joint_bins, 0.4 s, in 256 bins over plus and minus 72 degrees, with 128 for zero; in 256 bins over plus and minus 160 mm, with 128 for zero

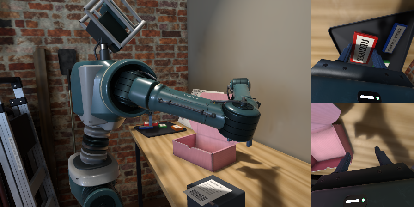R joints 64 53 -58 103 -103 103 -144, 457 -276 135, 0 0 -100, 15 -99 0, 72. L joints 77 77 -90 98 -95 78 -4, 418 439 69, 0 0 -100, 43 90 0, 57. Torso joints 445. Base. Camera -169 -824 404, 44 89 -14, 89 -45 -4

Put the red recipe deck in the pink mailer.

128 128 128 128 128 128 128 166 130 129 130 145 127 134 119 110 128 128 128 128
